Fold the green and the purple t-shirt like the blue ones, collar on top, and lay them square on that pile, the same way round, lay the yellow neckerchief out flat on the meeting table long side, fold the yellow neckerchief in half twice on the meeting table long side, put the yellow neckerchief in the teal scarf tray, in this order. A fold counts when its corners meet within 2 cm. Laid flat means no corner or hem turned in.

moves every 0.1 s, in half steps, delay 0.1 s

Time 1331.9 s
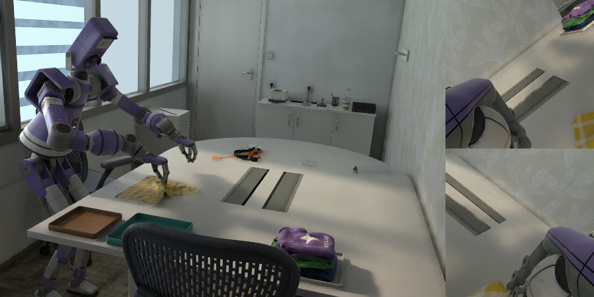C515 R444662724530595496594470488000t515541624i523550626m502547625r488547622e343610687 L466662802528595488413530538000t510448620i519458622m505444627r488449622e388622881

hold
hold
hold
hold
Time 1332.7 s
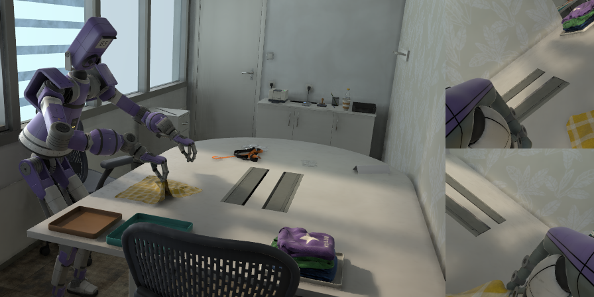C515 R442661725531595496594469488000t515541624i523550626m502547625r488547622e342610687 L464661802528595487413531538000t511448620i520458622m505444627r488449622e388622881

L502500494504512505500t506489495i500502499m500510495r500497500
L505502489505518506500t505508501i501487503m499498497r500491500
L507504483506524509500t504525504i501475504m499491498r500487500
L508504479506526509500t504529505i502470504m500486499r500484500
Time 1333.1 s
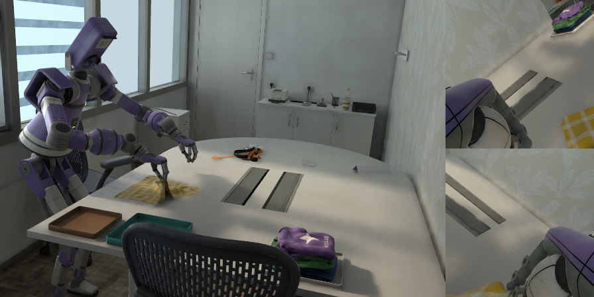C515 R442661725531595496594469488000t515541624i523550626m502547625r488547622e342610687 L465661801525596488415528544000t511449620i520457622m505444627r488447622e390620881

L507502476506524509500i501476504m500488500r500487500
L507504473507524510500
L508506471507526510500
L508510469506524509500
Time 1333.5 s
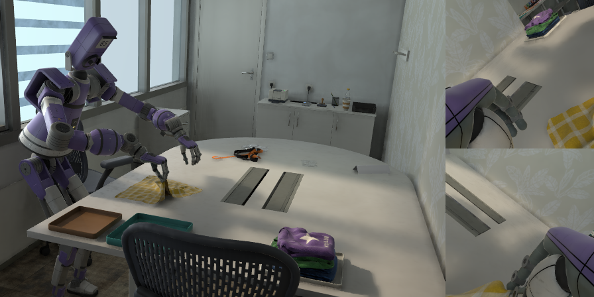C515 R442661725531595496594469488000t515541624i523550626m502547625r488547622e342610688 L466662796515598489425518563032t515477625i522429626m504429625r488428622e396615877

L509510467507524507500t500501500
L507512463507524507500
L507516459509522509500
L508522454510520507500
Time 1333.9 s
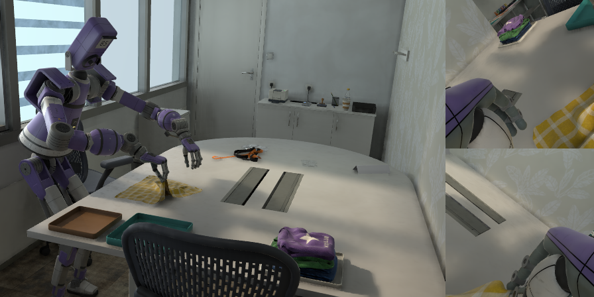C515 R442661725531595496594469488000t515541624i523550626m502547625r488547622e342610688 L467664790508599492435511575034t515478625i522429626m504429625r488427622e402613868

L509526450510520507500
L508528454508518506500
L508522464505512503500
L504512481504506501500
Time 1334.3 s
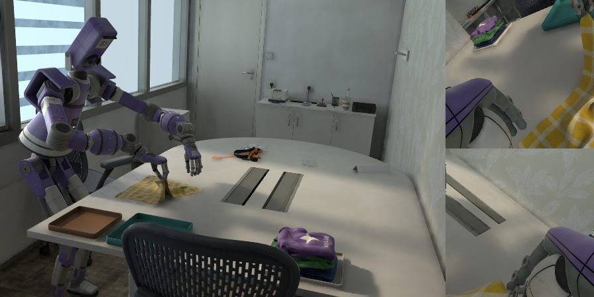C515 R442661725531595496594469488000t515541624i523550626m502547625r488547622e342610688 L469670779500600499449501586034t515478625i522429626m504429625r488427622e406612853

hold
L500500500500500500500
hold
hold
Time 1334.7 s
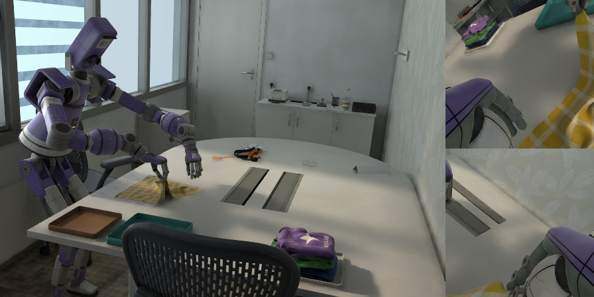C515 R442661725531595496594469488000t515541624i523550626m502547625r488547622e342610688 L469672776500600501451499587034t515478625i522429626m504429625r488427622e406612848

hold
hold
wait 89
L512510501500494500500t500497500i499502500m500503500r500503500
L523520502500488500500t500493499i499504499m500502500
